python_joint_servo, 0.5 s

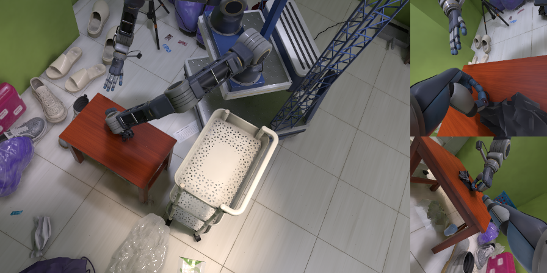R joints 12 77 4 91 -78 -46 13, 729 -70 382, 15 23 -96, 52 81 27, 25, tips 46 87 62, 22 120 81, 4 129 86, -15 122 82. L joints 27 90 36 59 -2 42 -105, 774 131 370, 0 0 -100, -13 99 0, 0, tips 14 -30 90, 16 -41 91, 6 -38 54, -8 -35 49. Torso joints 257. Camera 794 877 1842, -25 -35 -90, -95 28 16
right.servo_j([0.208, 1.350, 0.069, 1.585, -1.359, -0.797, 0.235])
right.gripper.move(0.025)
right.move_thumb(0.046, 0.087, 0.062)
right.move_index(0.022, 0.120, 0.081)
right.move_middle(0.004, 0.129, 0.086)
right.move_ring(-0.015, 0.122, 0.082)
left.servo_j([0.479, 1.572, 0.632, 1.037, -0.028, 0.738, -1.830])
left.gripper.move(0.000)
left.move_thumb(0.014, -0.030, 0.090)
left.move_index(0.016, -0.041, 0.091)
left.move_middle(0.006, -0.038, 0.054)
left.move_ring(-0.008, -0.035, 0.049)
torso.move(0.257)

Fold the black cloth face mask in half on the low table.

right.move_middle(0.003, 0.129, 0.086)
left.servo_j([0.552, 1.325, 0.567, 1.353, 0.064, 0.483, -1.573])
left.move_thumb(0.015, -0.034, 0.089)
left.move_index(0.017, -0.038, 0.089)
